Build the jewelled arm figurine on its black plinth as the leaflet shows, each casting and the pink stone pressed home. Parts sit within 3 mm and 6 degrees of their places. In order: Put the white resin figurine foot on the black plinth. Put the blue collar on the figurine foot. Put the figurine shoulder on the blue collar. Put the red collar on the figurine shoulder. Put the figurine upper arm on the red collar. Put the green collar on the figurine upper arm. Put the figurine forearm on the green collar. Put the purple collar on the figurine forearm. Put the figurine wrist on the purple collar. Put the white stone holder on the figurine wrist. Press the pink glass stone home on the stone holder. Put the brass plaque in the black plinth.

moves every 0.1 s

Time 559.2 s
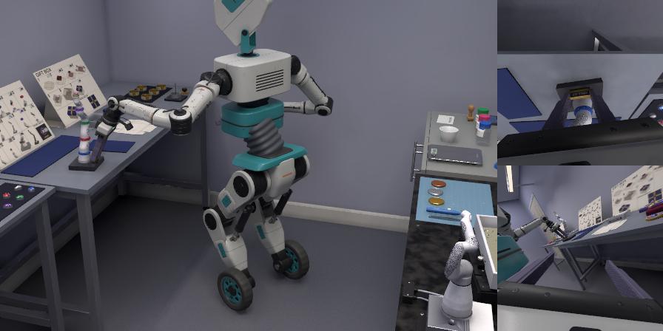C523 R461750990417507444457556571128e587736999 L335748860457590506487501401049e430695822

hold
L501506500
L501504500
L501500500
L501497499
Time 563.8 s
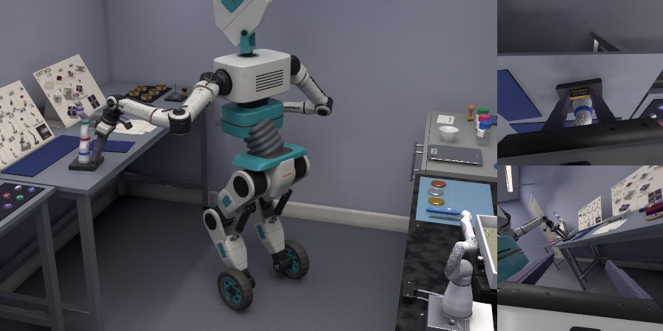C523 R461750990417507444457556571128e587736999 L335748860459591505486500401049e429695822

L500494500
hold
hold
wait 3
L500501500
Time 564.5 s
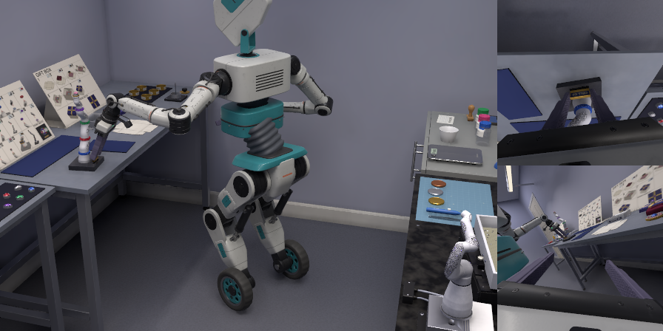C523 R461750990418507444457556571128e587736999 L335746859459591505486500401049e429694822

L499503500e500504501
L499506500501499500500
L500508501
L500508500
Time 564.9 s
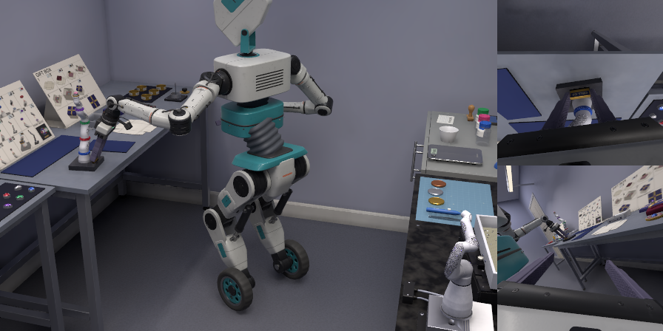C523 R461749990418507444457556571128e587736999 L335748860458591506487501401049e429695822

L501509500
hold
hold
hold
L500507500
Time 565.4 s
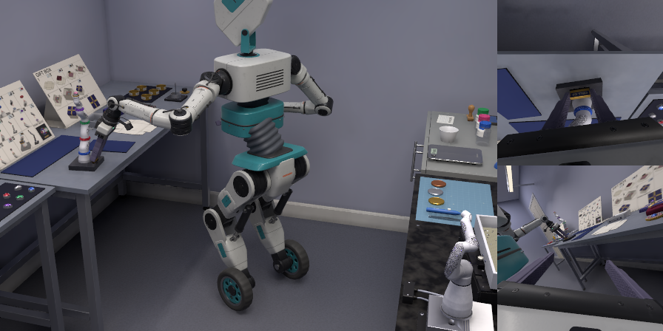C523 R461750990417507444457556571128e587736999 L335748860458590506487501401049e430696822

L500505500
L500502500
L501498500
L501496500
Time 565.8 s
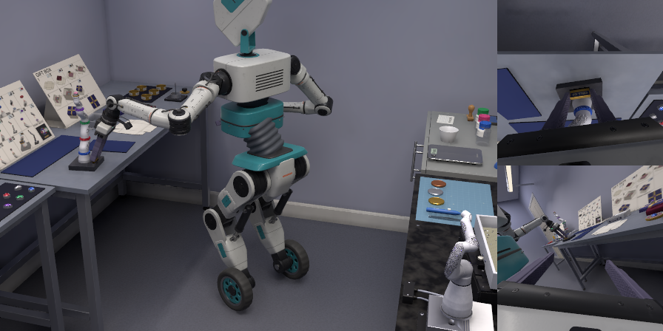C523 R461750990417507444457556571128e587736999 L335747860459591506487501401049e429695822

L500494500
hold
hold
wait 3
L501501500
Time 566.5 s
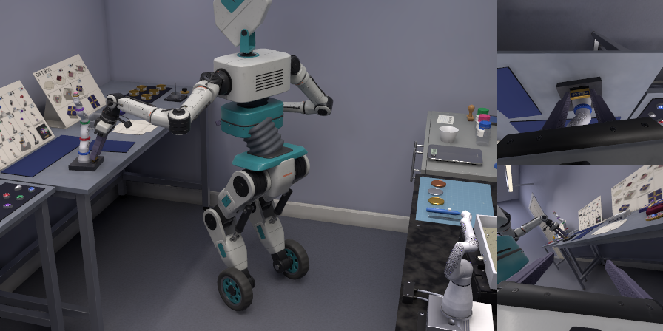C523 R461750990418507444457556571128e587736999 L335746860459591506487501401049e429695822

L502502500499500500500
L502502500
L501503500
L500505500
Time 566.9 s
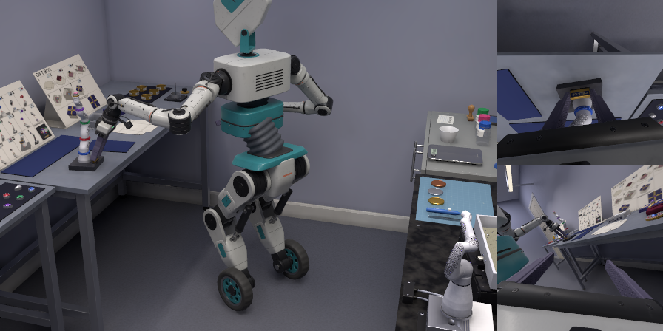C523 R461750990418507444457556571128e587736999 L335748860459591505487500401049e429695822

L500506500
L500505500
L500503500
hold
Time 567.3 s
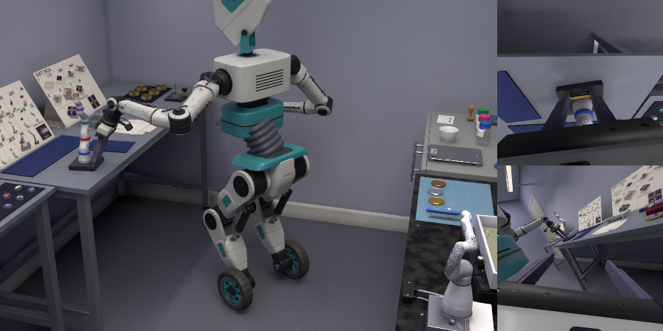C523 R461750990418507444457556571128e587736999 L335750860459591505487500401049e429695822

hold
L500500500
hold
hold
L500500500500500500510
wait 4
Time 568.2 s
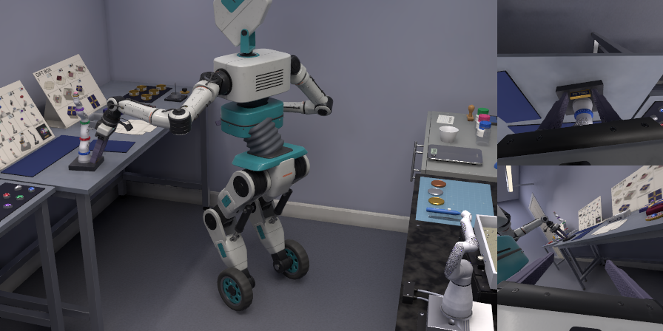C523 R461750990417507444457556571128e587736999 L335750860459591505487500401059e429695822

hold
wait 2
L501498500
L502494500e502504500
L505489500
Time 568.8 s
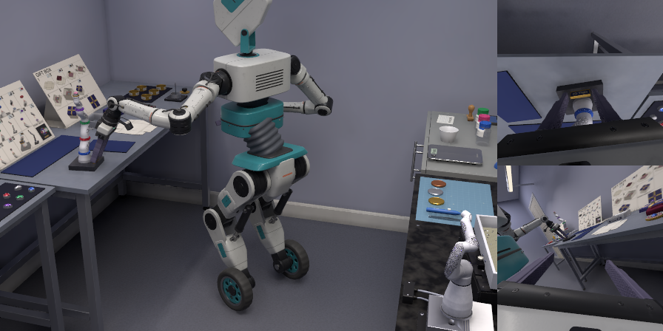C523 R461750990417507444457556571128e587736999 L336748860459591505487500401059e430695822

L507485501
L508482508
L507481516501501500500
L506482528501501499500
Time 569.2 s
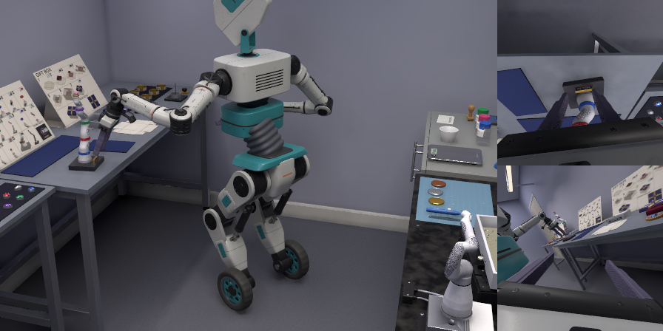C523 R461750990418507444457556571128e587736999 L339741863459591506487500401059e430695822

L505484537501501499500
L504486544502501499500e476495509
L503487547502501498500e471494512
L503487548502501498500
